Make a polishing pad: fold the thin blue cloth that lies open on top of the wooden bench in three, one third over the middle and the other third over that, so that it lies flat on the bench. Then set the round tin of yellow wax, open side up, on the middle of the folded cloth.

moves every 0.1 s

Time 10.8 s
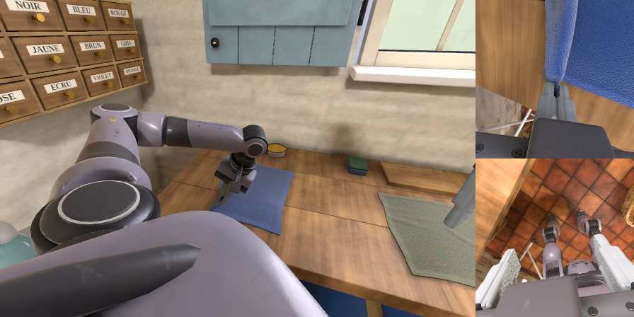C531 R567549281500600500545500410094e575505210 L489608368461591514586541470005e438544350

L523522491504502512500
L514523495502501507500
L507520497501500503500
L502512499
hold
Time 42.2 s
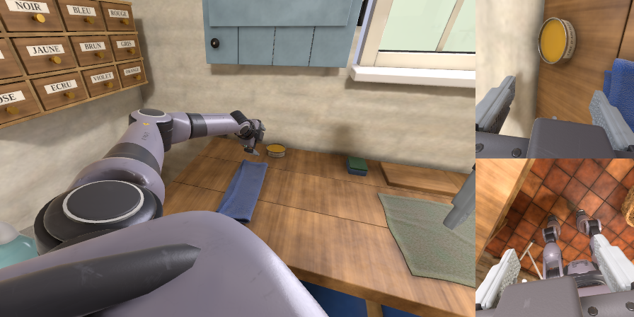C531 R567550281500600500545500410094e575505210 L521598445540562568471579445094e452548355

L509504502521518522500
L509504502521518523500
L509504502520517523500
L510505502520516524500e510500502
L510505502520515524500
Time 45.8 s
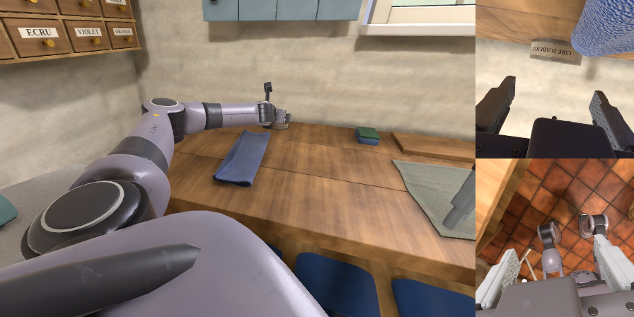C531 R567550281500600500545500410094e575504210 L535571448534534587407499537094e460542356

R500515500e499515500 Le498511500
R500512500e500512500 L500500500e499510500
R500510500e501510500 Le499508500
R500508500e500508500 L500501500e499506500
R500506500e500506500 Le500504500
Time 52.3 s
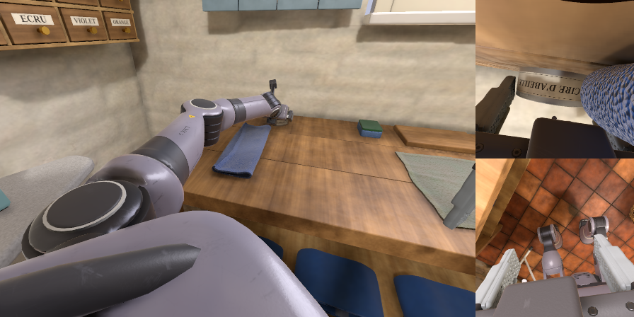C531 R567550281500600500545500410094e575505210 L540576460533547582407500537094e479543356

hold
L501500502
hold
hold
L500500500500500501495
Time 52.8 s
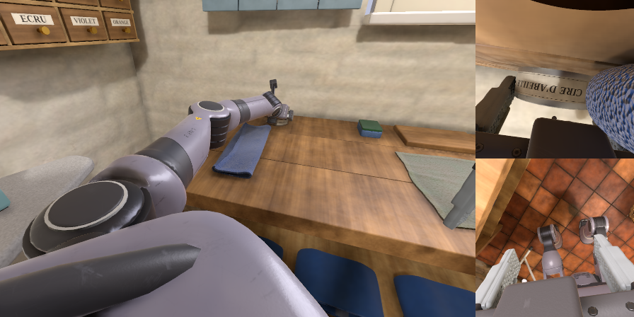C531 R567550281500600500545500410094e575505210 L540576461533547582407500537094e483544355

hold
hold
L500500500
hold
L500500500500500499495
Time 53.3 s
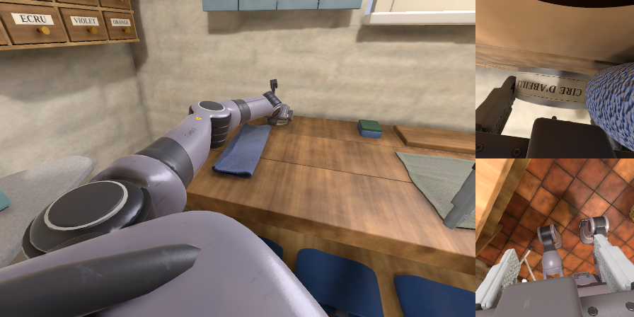C531 R567550281500600500545500410094e575505210 L540576461532547582407499537089e483544355

hold
hold
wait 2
L499491498
L497480495
L491472486500498500500e470481504
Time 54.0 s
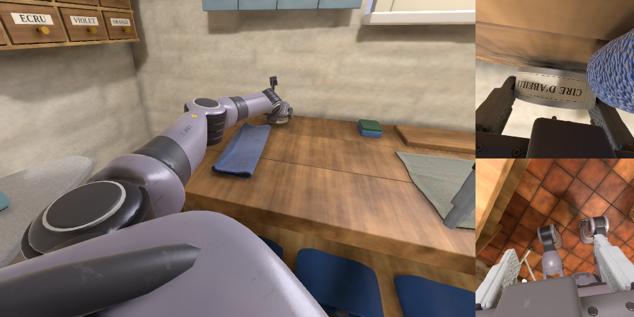C531 R567550281500600500545500410094e575505210 L539572459533547582407500537089e480542356

L486470477499496501500
L480473469499495500500
L477477463500494500500
L475483460500493500500
L475488459500492500500
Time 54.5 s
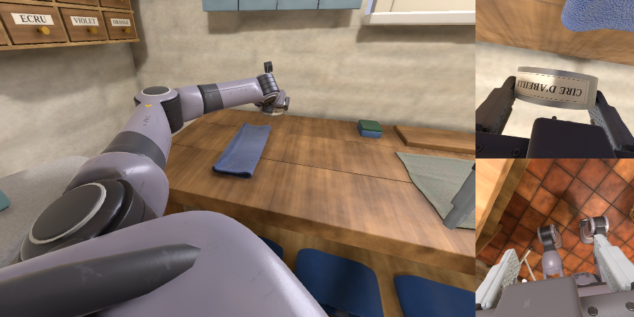C531 R567550281500600500545500410094e575505210 L529560442524548584404500528089e457537355

L474492459500492500500
L474496459500492500500
L474499458500493499500
L475503459501493500500
L475508460501494500500
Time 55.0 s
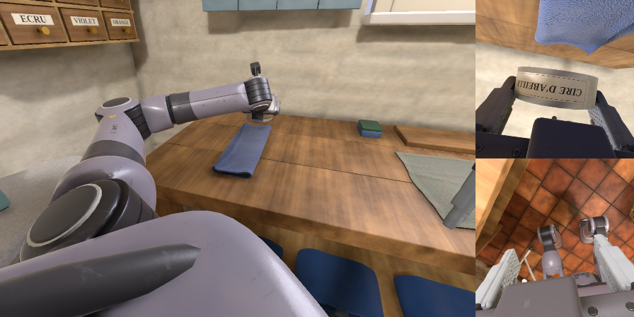C531 R567550281500600500545500410094e575505210 L515558420513547587401500514089e441542351

L478513464500495500500
L481518471500496500500
L486520478
L492520487
L496517494
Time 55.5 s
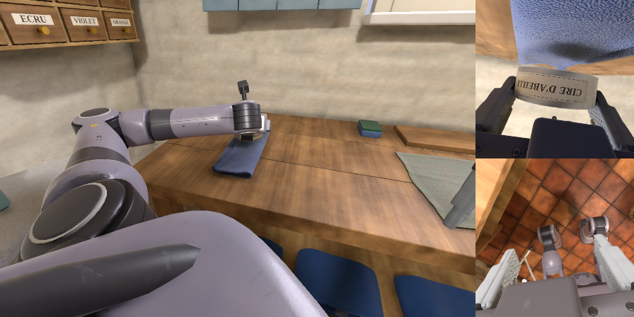C531 R567550281500600500545500410094e575505210 L507567406508547588400500509089e432545347

L498510498
hold
hold
hold
L500500500
L500502500
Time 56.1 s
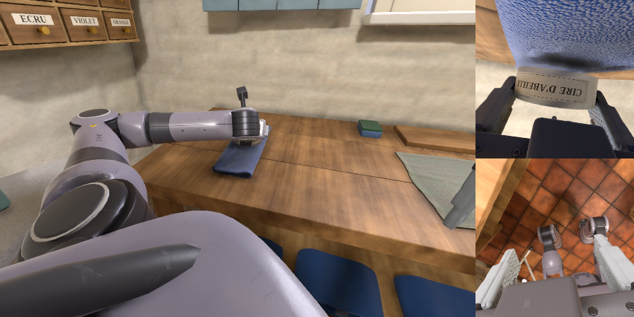C531 R567550281500600500545500410094e575505210 L506570406508547588400500509089e431546347

L499504500e499504498
L499505500
L499505500
L500506500
L500506500
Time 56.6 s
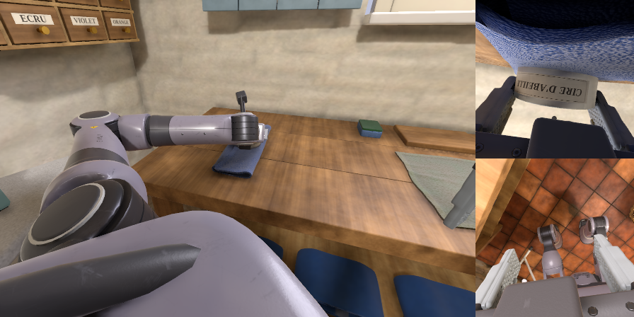C531 R567549281500600500545500410094e575505210 L506573406508547588400500509089e431546346

L500505500
L500506500
L500500500
hold
hold
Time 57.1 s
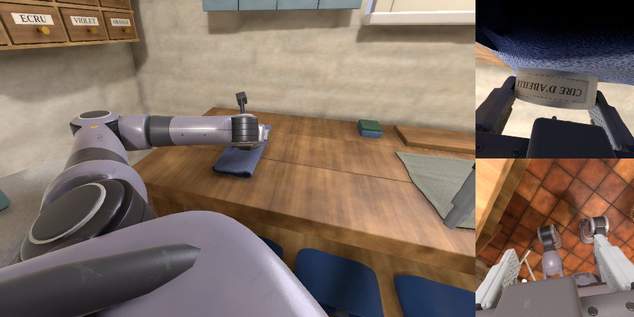C531 R567549281500600500545500410094e575505210 L506573406508547588400500509089e431546346

L500500500
hold
hold
L500501500500500500510
hold
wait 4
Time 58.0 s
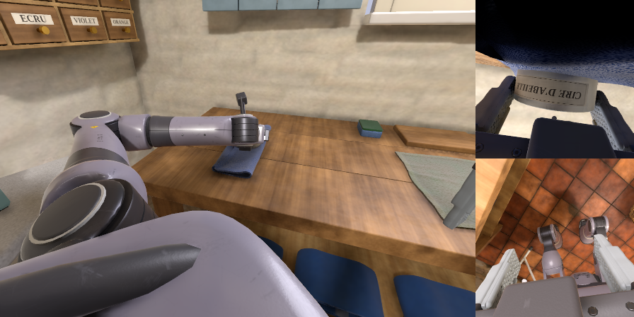C531 R567549281500600500545500410094e575505210 L506573406508547588400500509094e431546346

L500497498
L500491494
L499483488499500500500
L498473483497500500500
L498466480495500500500
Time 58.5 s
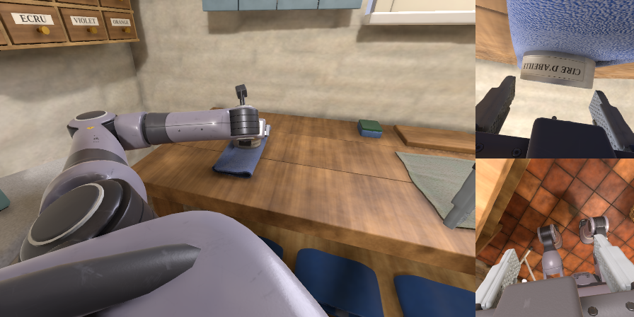C531 R567549281500600500545500410094e575505210 L506566401508548587400500509094e430546346

L498463481492499501500
L499464483490499501500
L499469486491500501500
L499475490493500501500
L500486495
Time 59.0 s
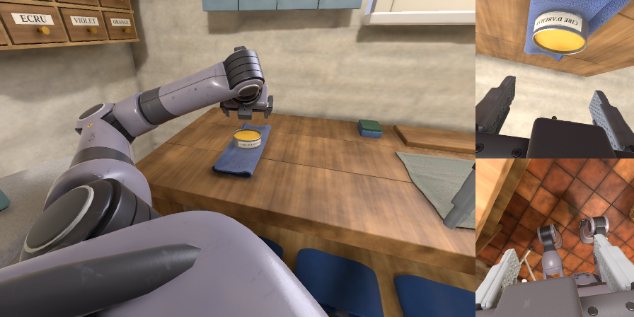C531 R567549281500600500545500410094e575505210 L505549392507561579400500509094e435543349

hold
hold
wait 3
L500500501
hold
hold
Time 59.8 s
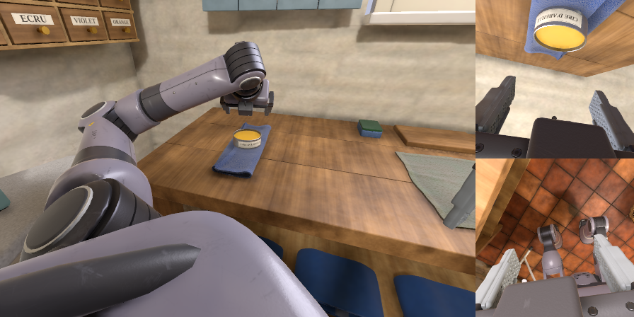C531 R567549281500600500545500410094e575505210 L505548392507561579400500509094e435543349

hold
hold
hold
hold
hold
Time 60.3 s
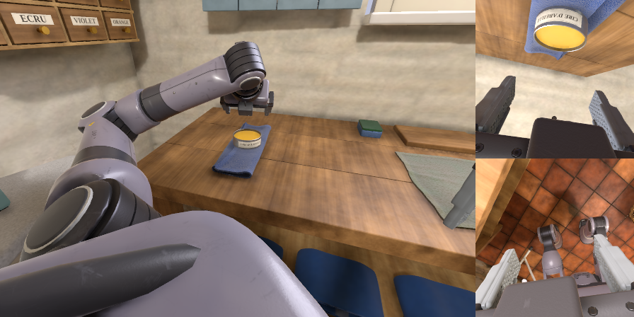C531 R567549281500600500545500410094e575505210 L505548392507561579400500509094e435543349

hold
hold
hold
hold
hold
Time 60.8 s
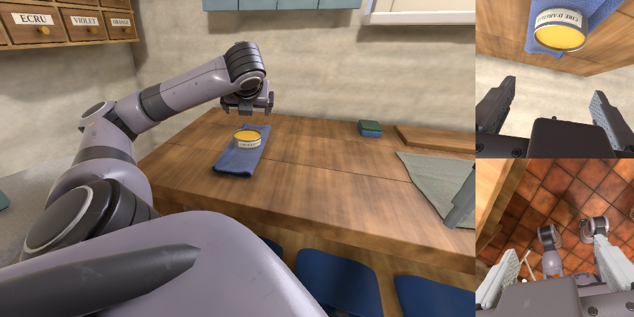C531 R567549281500600500545500410094e575505210 L505548392507561579400500509094e435543349

done
